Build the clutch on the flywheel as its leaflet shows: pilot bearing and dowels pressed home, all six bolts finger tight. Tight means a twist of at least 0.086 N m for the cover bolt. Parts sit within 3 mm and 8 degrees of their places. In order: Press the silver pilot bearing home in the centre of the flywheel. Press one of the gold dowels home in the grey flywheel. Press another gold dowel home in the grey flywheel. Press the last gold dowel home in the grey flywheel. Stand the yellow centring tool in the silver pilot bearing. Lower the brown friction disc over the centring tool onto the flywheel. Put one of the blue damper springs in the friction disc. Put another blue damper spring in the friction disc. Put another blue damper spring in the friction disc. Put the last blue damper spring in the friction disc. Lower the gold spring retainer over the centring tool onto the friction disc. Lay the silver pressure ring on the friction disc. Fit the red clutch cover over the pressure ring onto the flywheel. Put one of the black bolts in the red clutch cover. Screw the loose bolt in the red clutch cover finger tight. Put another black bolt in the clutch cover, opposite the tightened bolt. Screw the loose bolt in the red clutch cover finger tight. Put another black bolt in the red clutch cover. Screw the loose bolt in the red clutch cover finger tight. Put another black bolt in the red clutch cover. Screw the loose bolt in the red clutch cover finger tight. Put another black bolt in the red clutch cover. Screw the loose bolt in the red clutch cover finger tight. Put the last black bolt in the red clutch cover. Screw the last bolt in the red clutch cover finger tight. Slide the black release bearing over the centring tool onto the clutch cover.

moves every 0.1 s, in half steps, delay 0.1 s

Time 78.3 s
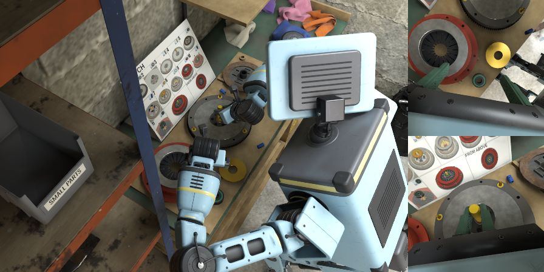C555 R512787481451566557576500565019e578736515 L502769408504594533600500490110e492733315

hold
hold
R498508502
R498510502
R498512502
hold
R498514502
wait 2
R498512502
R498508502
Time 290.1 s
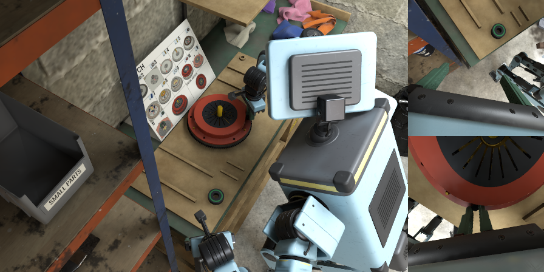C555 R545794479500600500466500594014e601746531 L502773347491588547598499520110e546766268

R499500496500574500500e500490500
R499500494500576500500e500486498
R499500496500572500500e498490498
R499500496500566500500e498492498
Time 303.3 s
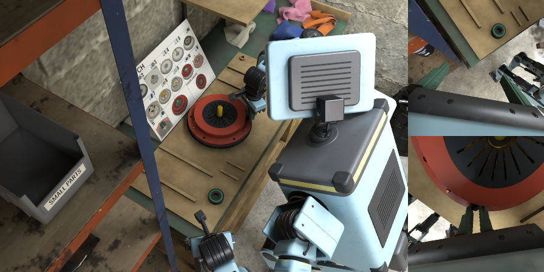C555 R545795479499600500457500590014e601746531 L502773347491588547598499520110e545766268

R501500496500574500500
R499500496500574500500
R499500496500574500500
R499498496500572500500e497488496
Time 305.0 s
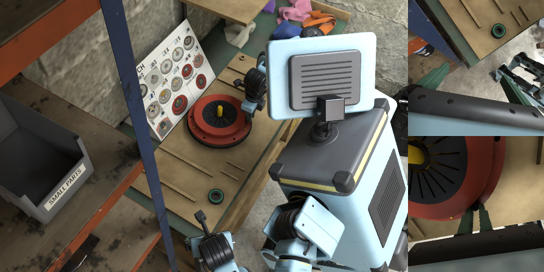C555 R544795477500600500553500585015e600743531 L502773347491588547598499520110e545766268

hold
hold
R500500502500484500500
R500502502500456500500
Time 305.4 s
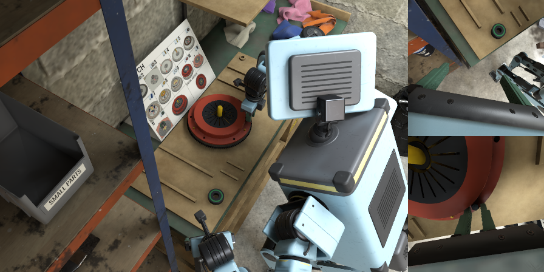C555 R544794477500600500552500586021e600743531 L502773347491588547598499520110e545766268

R501502504500436500500
R501500504500428500500e502504502
R501500504500426500500e502502502
R499500504500426500500e502504502
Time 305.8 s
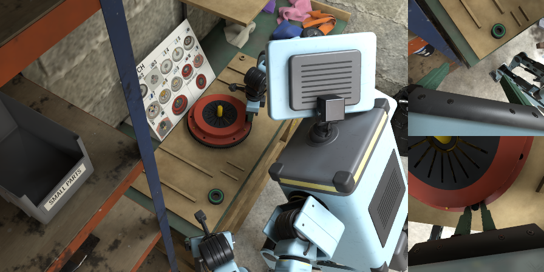C555 R545794478499600500507500600021e601744531 L502773347491588547598499520110e545766268

R499500504500428500500e500506500
R499498504500432500500
R499500504500450500500
R498500502502476500500
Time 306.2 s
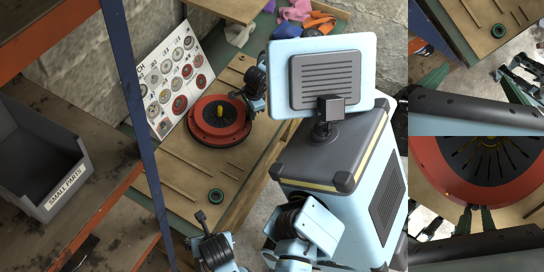C555 R545794479499600500458500591021e601745531 L502773347491588547598499520110e545766268

hold
R500500498500500500500
hold
R500500500500500500479
hold
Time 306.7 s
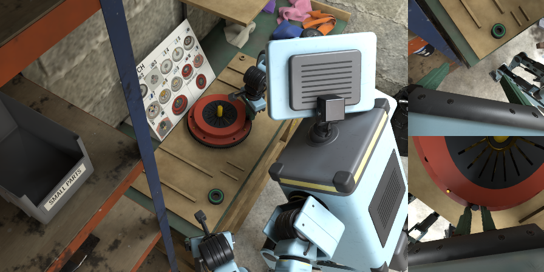C555 R544794479500600500453500588021e601746531 L502773347491588547598499520110e546766268

hold
hold
R500500500500516500500
R502500498500544500500
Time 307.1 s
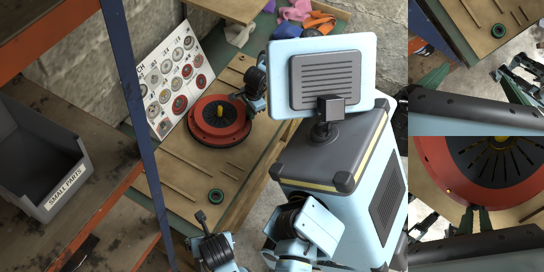C555 R545794479500600500452500588014e601746531 L502773347491588547598499520110e545766268

R502500498500566500500
R502500498500572500500e502490502
R501500496500574500500e502486500
R501500496500574500500e500490498
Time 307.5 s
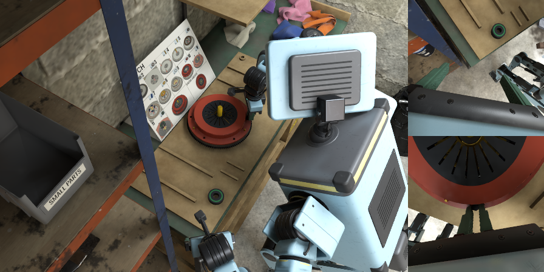C555 R545794478500600500492500600014e601745531 L502773347491588547598499520110e545766268

R501500496500572500500e498492498
R499500496500568500500e498494498
R499502496500550500500e498496498
R500500498500524500500
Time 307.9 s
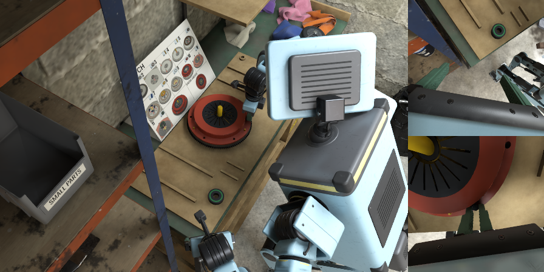C555 R544794477500600500543500590014e600743531 L502773347491588547598499520110e545766268

hold
hold
R502500500500500500514
R502500500500500500507
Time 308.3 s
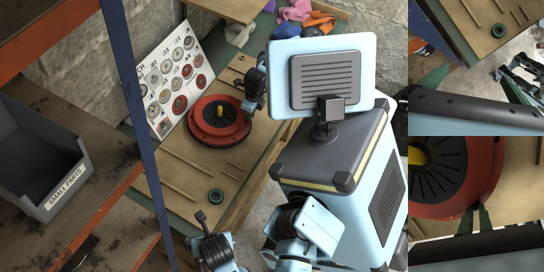C555 R544794477500600500553500585014e600743530 L502773347491588547598499520110e545766268

hold
hold
R500500500500494500500
R500500502500470500500
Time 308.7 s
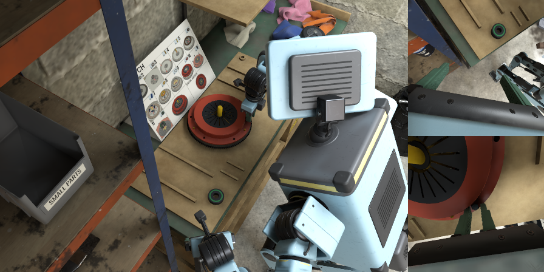C555 R544794477500600500553500585021e600743530 L502773347491588547598499520110e545766268

R500500502500446500500
R501500504500432500500
R499502504500426500500e502504502
R499502504500426500500
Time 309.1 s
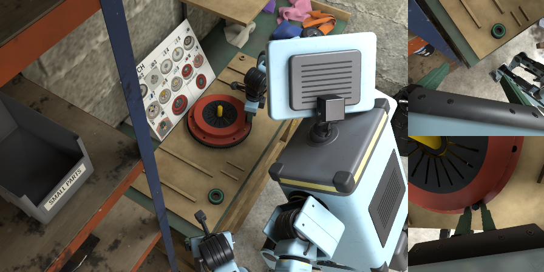C555 R545794477500600500521500598021e600744531 L502773347491588547598499520110e545766268

R499500504500426500500
R501500504500430500500
R499500504500440500500
R498500502500462500500
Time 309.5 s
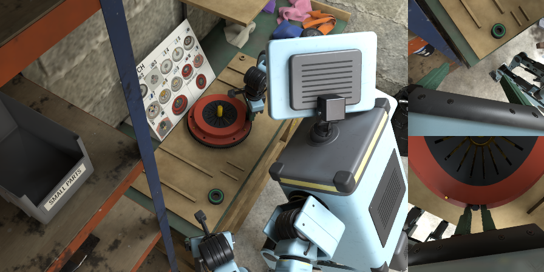C555 R545794478499600500468500595021e601746531 L502773347491588547598499520110e546765268

R500500500
hold
hold
hold
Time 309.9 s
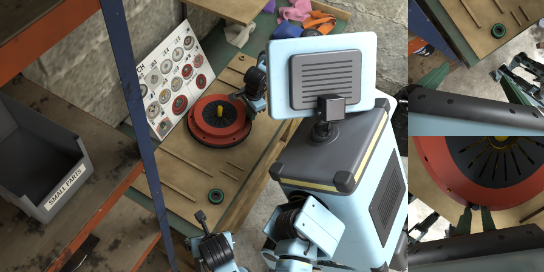C555 R545794479500600500453500588021e601747531 L502773347491588547598499520110e546765268

R500500500500500500479
hold
hold
hold
R500500498500508500500
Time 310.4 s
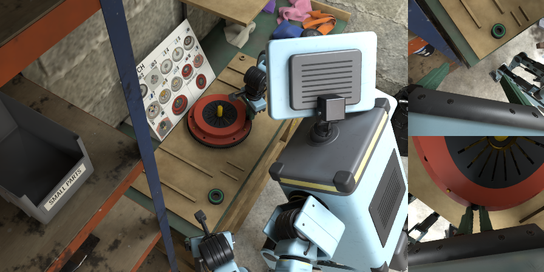C555 R545794479499600500453500588014e601747531 L502773347491588547598499520110e546765268

R500500498500520500500
R500500498500530500500e500490500
R500500498500532500500
R500500498500532500500
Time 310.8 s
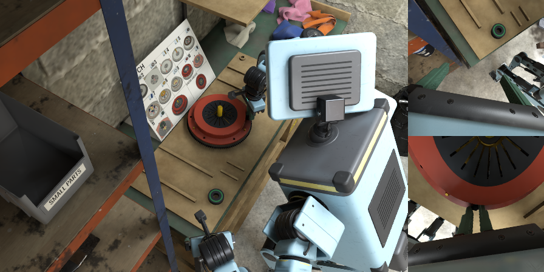C555 R545794479499600500467500594014e601746531 L502773347491588547598499520110e545766268

R500500498500532500500
R500500498500524500500
R500500498500512500500
hold
